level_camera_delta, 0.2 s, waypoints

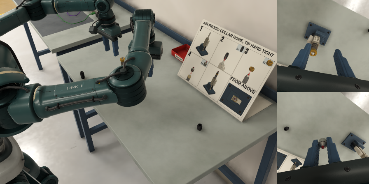R -10 592 853, 0 100 0, -97 0 24, 18. L -157 608 1055, 0 100 0, -66 0 75, 51. Base. Camera 850, -4 62 78, 100 7 0

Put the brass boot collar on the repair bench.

R500500500500500500482 L522507504500500500495
